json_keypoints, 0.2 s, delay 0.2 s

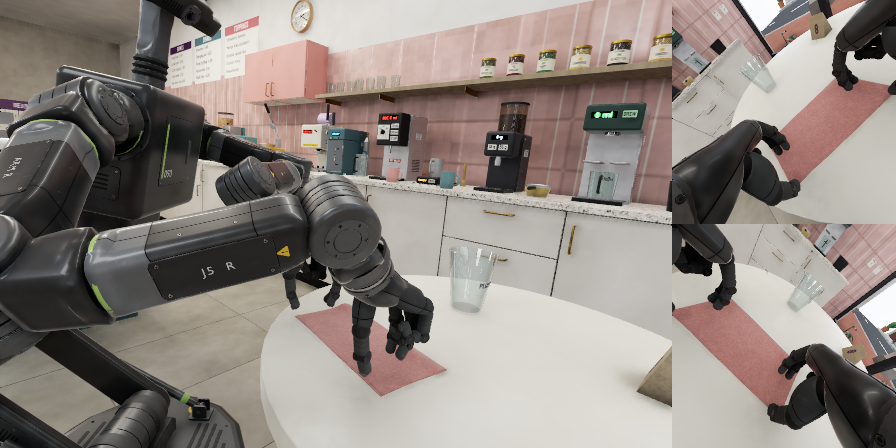R 512 -371 33, 4 4 -100, 74 67 5, 45, tips 15 17 125, 23 77 126, 6 77 126, -10 40 67, -21 39 60. L 416 -212 38, 5 -2 -100, -95 -31 -5, 45, tips 15 -17 125, 24 -77 125, 6 -77 125, -10 -40 66, -22 -39 60. Camera 425 -795 279, 4 98 -18, 100 -3 7
{"right": {"points": [507.7, -375.9, 152.7, 487.8, -393.0, 31.2, 536.2, -349.2, 34.6], "thumb": [15.2, 16.5, 124.7], "index": [23.5, 77.2, 125.8], "middle": [6.2, 76.7, 125.7], "ring": [-10.1, 40.0, 66.6], "little": [-21.5, 39.3, 59.6]}, "left": {"points": [409.7, -210.0, 158.2, 385.4, -222.2, 36.9, 447.1, -201.9, 39.9], "thumb": [15.2, -16.8, 124.6], "index": [23.7, -76.7, 125.4], "middle": [6.3, -76.8, 125.4], "ring": [-10.1, -40.1, 66.3], "little": [-21.6, -39.1, 60.0]}}

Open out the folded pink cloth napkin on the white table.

{"right": {"points": [508.5, -378.1, 152.1, 488.7, -395.1, 30.5, 537.1, -351.1, 34.1], "thumb": [15.4, 16.6, 124.7], "index": [23.6, 77.0, 125.1], "middle": [6.2, 76.6, 125.8], "ring": [-10.2, 40.1, 66.2], "little": [-21.2, 39.4, 59.6]}, "left": {"points": [409.8, -210.8, 155.5, 386.7, -223.4, 34.0, 448.0, -203.0, 37.4], "thumb": [15.3, -17.3, 124.2], "index": [23.8, -76.8, 125.4], "middle": [7.1, -77.1, 125.1], "ring": [-10.1, -39.9, 66.7], "little": [-21.4, -39.1, 60.1]}}
